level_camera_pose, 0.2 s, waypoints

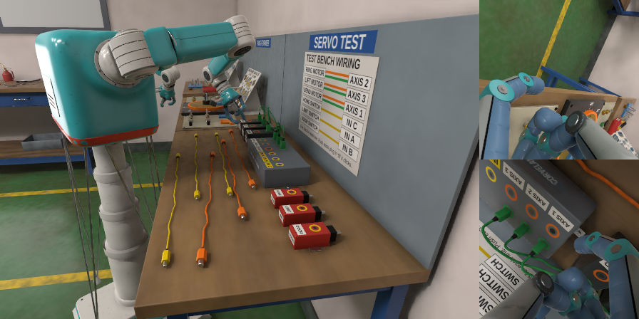R 13 277 1095, 55 80 -24, 11 21 97, 0, tips 0 26 79, 28 0 123, 0 28 123, 15 0 93. L -409 290 1498, -36 71 61, -90 -43 -3, 0, tips 0 -26 79, 28 0 123, 0 -28 123, 15 0 92. Base. Camera 1256, 0 39 92, 100 0 0
R503569524555580476511521597000t500500500i500500500m500500500r500500500 L398573625464571561410457497000t500500500i500500500m500500500r500500500 B500500500

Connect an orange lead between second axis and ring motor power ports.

R503572521559575472504532595000t500497506r503500491 L398574625464571561410457496000t500502506r503500492
